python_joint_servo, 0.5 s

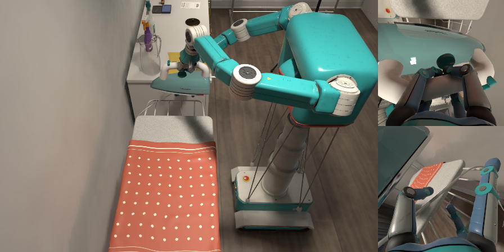R joints 50 38 -64 61 -15 30 -106, 616 -118 943, 46 86 -24, -11 -21 -97, 41, tips 0 -28 122, 93 0 111, 0 26 122, -95 0 110. L joints 96 16 -69 59 -92 76 109, 560 -66 1125, 21 -27 -94, 69 72 -5, 5, tips 0 14 120, 5 0 120, 0 -4 120, -7 0 120. Torso joints 530. Camera 518 1000 1944, 2 -66 -75, -100 -2 -1
right.servo_j([0.871, 0.660, -1.114, 1.068, -0.269, 0.523, -1.852])
right.gripper.move(0.041)
right.move_thumb(0.000, -0.028, 0.122)
right.move_index(0.093, 0.000, 0.111)
right.move_middle(0.000, 0.026, 0.122)
right.move_ring(-0.095, 0.000, 0.110)
left.servo_j([1.671, 0.277, -1.200, 1.025, -1.603, 1.325, 1.906])
left.gripper.move(0.005)
left.move_thumb(0.000, 0.014, 0.120)
left.move_index(0.005, 0.000, 0.120)
left.move_middle(0.000, -0.004, 0.120)
left.move_ring(-0.007, 0.000, 0.120)
torso.move(0.530)

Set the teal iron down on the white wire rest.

right.servo_j([0.906, 0.559, -1.114, 0.948, -0.282, 0.535, -1.860])
right.gripper.move(0.037)
right.move_thumb(0.000, -0.027, 0.123)
right.move_index(0.096, 0.000, 0.108)
right.move_middle(0.000, 0.027, 0.123)
right.move_ring(-0.096, 0.000, 0.109)
left.servo_j([1.676, 0.284, -1.198, 1.038, -1.604, 1.329, 1.913])
left.gripper.move(0.000)
left.move_thumb(0.000, -0.003, 0.111)
left.move_index(-0.030, -0.001, 0.071)
left.move_middle(0.001, 0.026, 0.095)
left.move_ring(0.020, -0.009, 0.099)
